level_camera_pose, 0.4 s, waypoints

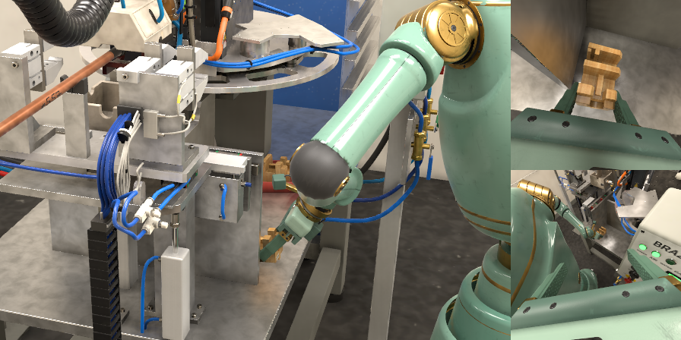R 459 336 1695, -66 65 -38, -55 -6 84, 110. L 54 849 1483, -60 79 16, 27 1 96, 57. Camera 904, 1 42 91, 100 -3 0
R615584674434565462445494584110 L514712621440579516527501596057

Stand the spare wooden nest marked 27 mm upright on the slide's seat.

L518703622449584519536501593047
